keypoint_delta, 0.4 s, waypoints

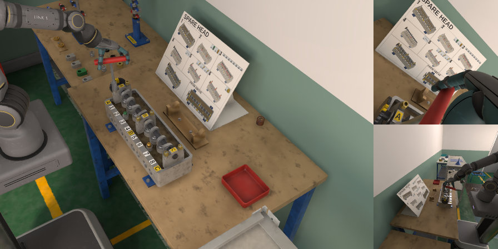R -245 834 1110, -1 100 0, 94 1 34, 81, tips -3 -7 101, 23 83 106, 3 90 104. Base. Camera 1101, 1 72 70, 100 -2 0

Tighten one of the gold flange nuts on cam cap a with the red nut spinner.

R498498499533501491469500510t515519506i495489501m501489501 B500500500
